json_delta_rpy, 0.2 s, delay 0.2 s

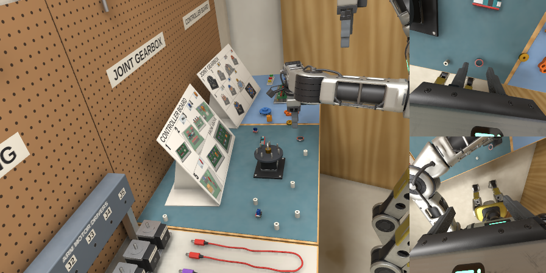R 274 53 440, 0 0 -100, 0 -100 0, 110. L 451 -58 90, 0 0 -100, 15 -99 0, 42. Base. Camera 211 1042 728, 44 -75 -50, -90 -41 -18

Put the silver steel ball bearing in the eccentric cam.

{"left": {"position": {"x": -1.0, "y": -0.8, "z": -10.5}, "rotation": {"roll": 0.2, "pitch": 0.0, "yaw": 0.2}}}
